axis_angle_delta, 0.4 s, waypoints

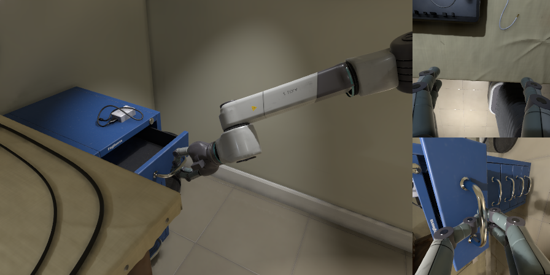R 720 -451 549, 79 -1 -62, -62 0 -79, 0, tips 0 -3 143, 12 2 145, -12 2 145. L 567 362 822, 0 0 -100, 0 -100 0, 126, tips 0 75 145, 12 -74 147, -12 -74 147. Camera 366 40 1043, 39 -74 -55, -87 -49 3

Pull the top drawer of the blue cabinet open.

right position: -5.7 0.1 0.2; rotation: 0.74 -0.67 -0.04 0.5; thumb: 0.0 1.8 -1.1; index: 0.0 -1.7 -1.0; middle: 0.0 -1.7 -1.0
left position: 0.0 0.0 0.0; rotation: -0.39 -0.91 0.12 0.1
